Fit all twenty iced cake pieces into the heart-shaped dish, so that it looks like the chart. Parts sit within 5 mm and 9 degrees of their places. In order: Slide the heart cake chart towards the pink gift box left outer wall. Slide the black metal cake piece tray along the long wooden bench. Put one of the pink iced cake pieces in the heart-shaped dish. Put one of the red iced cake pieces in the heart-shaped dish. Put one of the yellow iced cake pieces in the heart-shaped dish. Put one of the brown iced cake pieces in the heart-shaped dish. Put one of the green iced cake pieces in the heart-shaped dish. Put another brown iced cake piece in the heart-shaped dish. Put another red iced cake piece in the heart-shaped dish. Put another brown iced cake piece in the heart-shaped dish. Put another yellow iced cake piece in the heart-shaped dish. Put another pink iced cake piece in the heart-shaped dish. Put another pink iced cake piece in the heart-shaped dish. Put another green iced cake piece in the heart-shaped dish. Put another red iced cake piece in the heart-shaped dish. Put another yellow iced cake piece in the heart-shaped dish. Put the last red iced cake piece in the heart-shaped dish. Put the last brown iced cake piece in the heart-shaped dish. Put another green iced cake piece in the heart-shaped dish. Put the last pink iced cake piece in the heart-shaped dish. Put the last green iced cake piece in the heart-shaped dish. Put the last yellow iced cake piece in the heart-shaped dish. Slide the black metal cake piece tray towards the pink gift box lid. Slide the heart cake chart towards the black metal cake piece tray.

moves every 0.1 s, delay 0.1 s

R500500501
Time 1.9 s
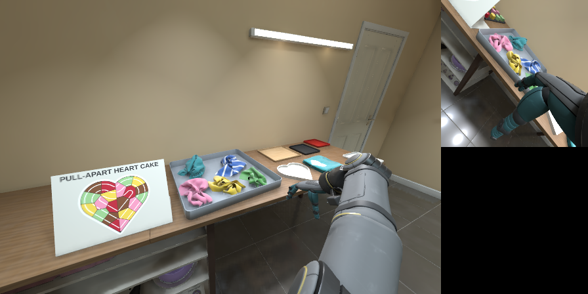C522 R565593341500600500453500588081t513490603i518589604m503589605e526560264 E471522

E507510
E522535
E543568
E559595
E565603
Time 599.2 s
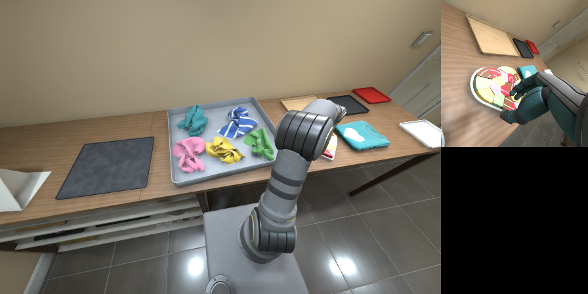C552 R609628364500600500578500563031t513518605i518561605m504562605e538555296 E490552

R435499513500483500500t499500500i500499500m500498500
R434499513500483500500t500499500
R434499513500483500500t500499500
R434499512500483500500
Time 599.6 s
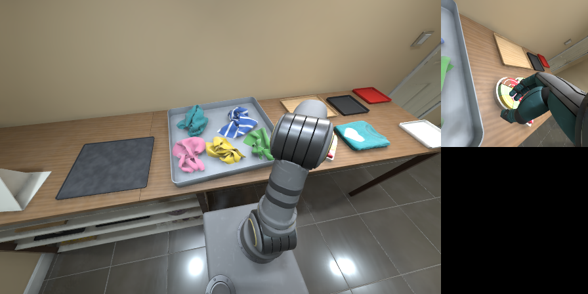C552 R589628368501600501565499576029t513518605i518560605m504560605e532551289 E490552

R434500511500483500500
R434500508500483501500t500505499i500497500m500499500
R434500506500483501500t500502500i500498500m500498500
R433499503500483501500t500503500i500498500m500499500
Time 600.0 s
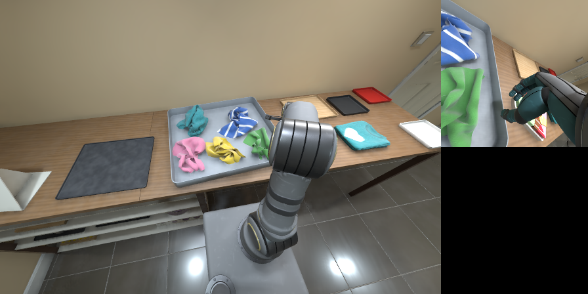C552 R569628372501600501551499586026t513520604i518559605m504560605e529549283 E490552

R433499501500484500500t500500501m500499500
R433499497500484500500t500502500i500498500
R433500494500484500500t500504499i500496499m500498500
R434500491500484501500t500502499i500499500m499500500
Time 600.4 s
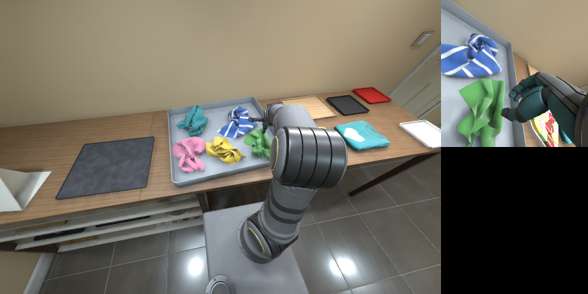C552 R549628372501600501535499594023t513522605i518557605m504559605e528548278 E490552

R434500489500485501500m500498500
R434500486500486501500t500501500i500499500m500499500
R435501484500486500500t500503500
R435500483501486500500t500499500i500499500
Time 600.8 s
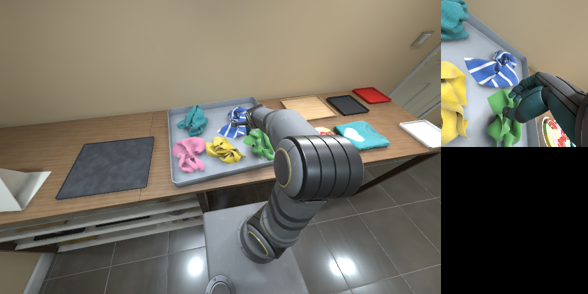C552 R528628369500600502520499598019t513524604i518555605m504557605e529547273 E490552

R435500482501486500500t500502500i500498500m500498500
R436500481500486501500t500499500i500499500
R436500481500486501500t500501500m500499500
R436500481500486501500t500504500i500498500m500499500
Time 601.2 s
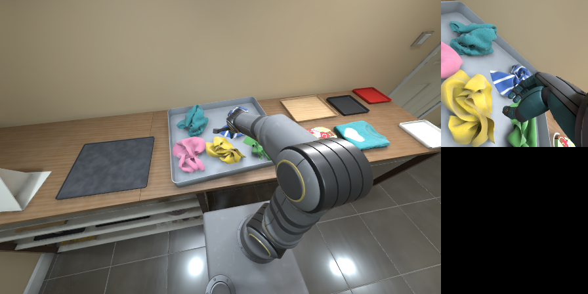C552 R508628364500600502505498600017t513525604i518554605m504555605e530546270 E490552

R437500482500486500500t500499500i500501500m500501500
R441500483500487500500t500502500i500498500m500499500
R447500486500488500500t500499500i500500501m500498500
R459500489500491501500t500501500i500499500m500499500
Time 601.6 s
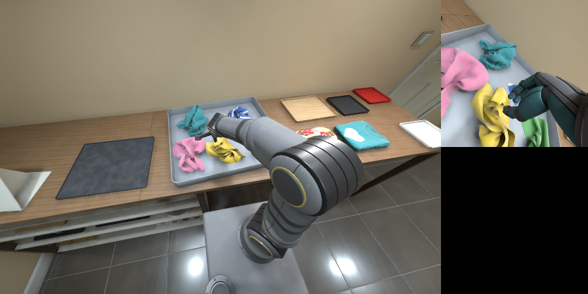C552 R489628358500600502491498600015t513526604i518553605m504555605e528546270 E490552

R471500492500493501500t500504499i500497499m500499500
R483500495t500499500i500499499
Rt500503499i500497499m500499499
Rm500499500
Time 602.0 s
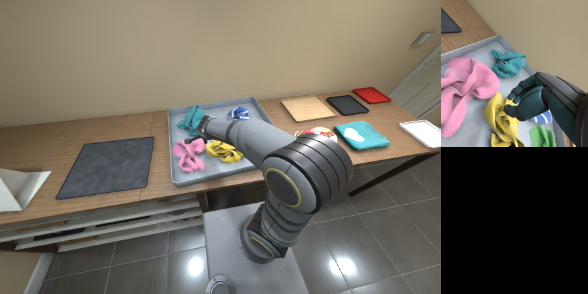C552 R480628356499600503484497599012t513528604i518551605m504554605e525546271 E490552

hold
Rt500501500
hold
Rt500496501i500504501
hold
R501499501
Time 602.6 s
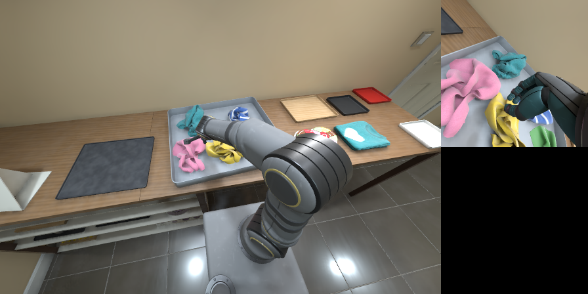C552 R479628356499600503483497599009t513529603i518550604m504553605e525546271 E490552

R502499501
hold
hold
R501500501
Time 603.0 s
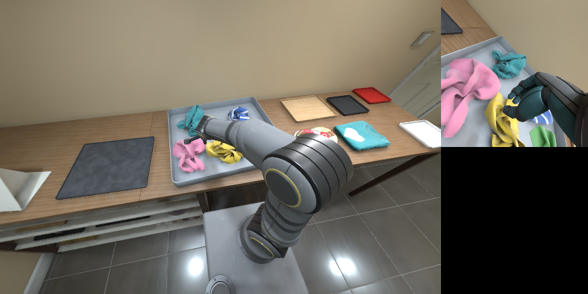C552 R479628356499600503483497599014t513526604i518553605m504553605e525546271 E490552

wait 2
B500502500
B498508500
B496516500
B494525500
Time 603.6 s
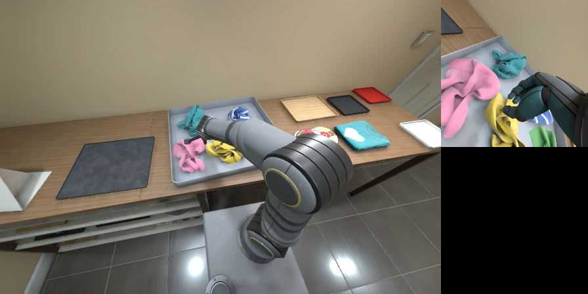C552 R479628356499600502483497599014t513526604i518553605m504553605e524547270 E490552

B492534500
B490543500
B489550500
B488556500
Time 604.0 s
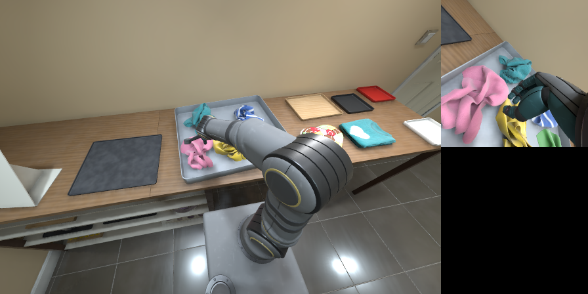C552 R479628356499600502483497599014t513526604i518553605m504553605e525547271 E490552

B486562500
B485566501
B484570501
B483572500
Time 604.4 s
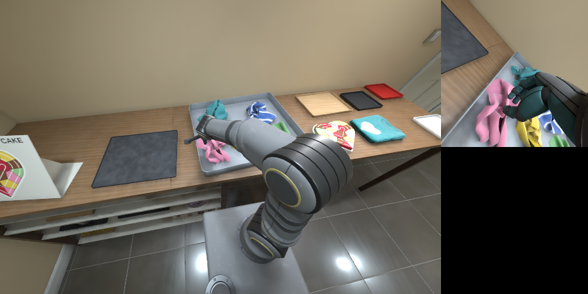C552 R479628356499600503483497599014t513526604i518553605m504553605e525546271 E490552

B483573500
B483573500
B484572500
B484569500
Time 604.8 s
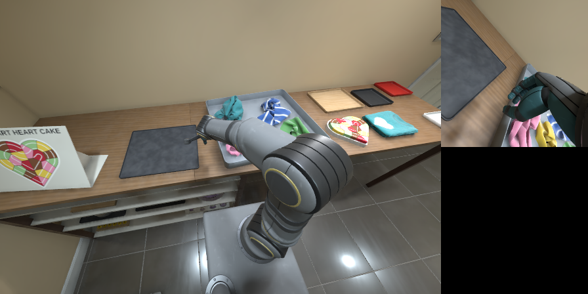C552 R480628356499600503483497599014t513526604i518553605m504553605e525546271 E490552

B485566500
B486561500
B488556500
B489549500
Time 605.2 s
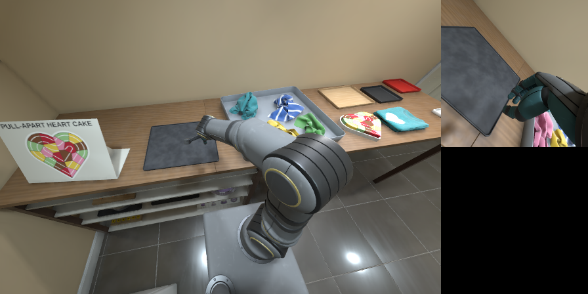C552 R480628356499600503483497599014t513526604i518553605m504553605e525546271 E490552

B490541500
B492533501
B495525501
B497516500
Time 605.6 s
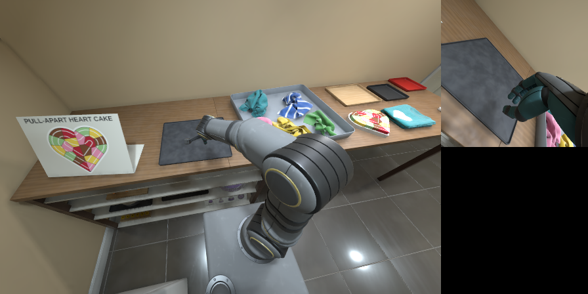C552 R480628356499600503483497599014t513526604i518553605m504553605e526546271 E490552

hold
hold
hold
hold
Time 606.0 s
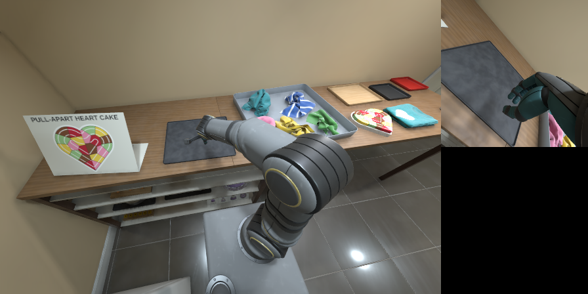C552 R480628356499600503483497599014t513526604i518553605m504553605e525546271 E490552

hold
hold
hold
R501505501
R501511501
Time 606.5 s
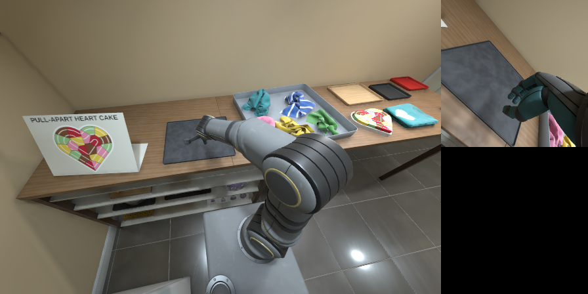C552 R480628356499600503483497599014t513526604i518553605m504553605e525546271 E490552

R501523501
R501534501
R500546502
R500554502500501500500
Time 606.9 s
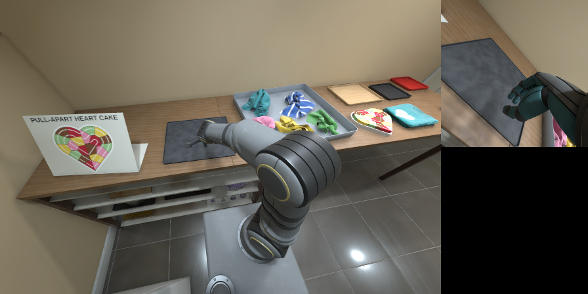C552 R480635356499600503484497599014t513526604i518553605m504553605e523547273 E490552

R500555502
R501553500
R502543499e441521497
R501529499e441523485
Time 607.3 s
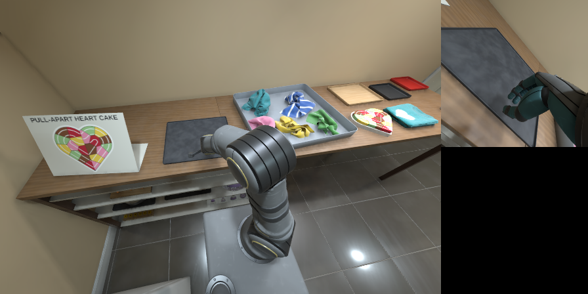C552 R480652357499600503484497599014t513526604i518553605m504553605e512550279 E490552

R501513501e456518483
Re475510487
Re489504494
Re496501497
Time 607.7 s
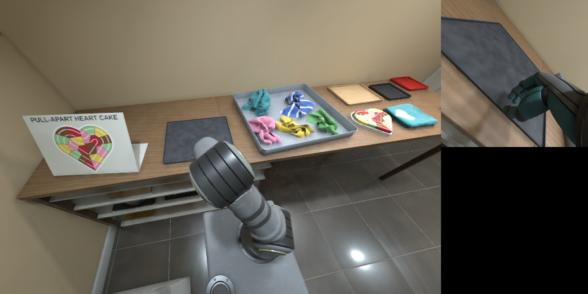C552 R480657357499600502484497599014t513526604i518553605m504553605e497556276 E490552

R500499501501500500500e499500499
hold
hold
R501500500
